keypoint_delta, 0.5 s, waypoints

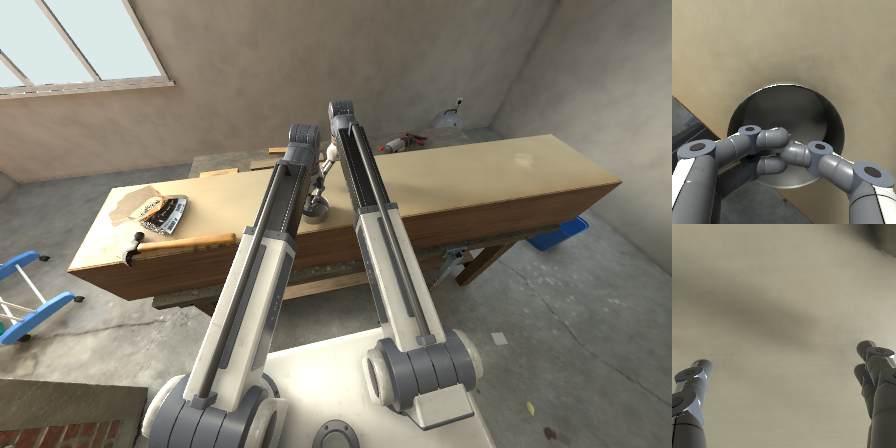R 15 563 666, 0 100 0, -98 0 -21, 126, tips 0 -75 146, 12 74 147, -12 74 147. L -75 550 509, 0 100 0, 53 0 85, 0, tips 0 6 128, 12 -4 130, -12 -4 130. Camera 844, 0 79 62, 100 0 0

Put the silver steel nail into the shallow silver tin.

L497513502t500498499i500501500m500501500
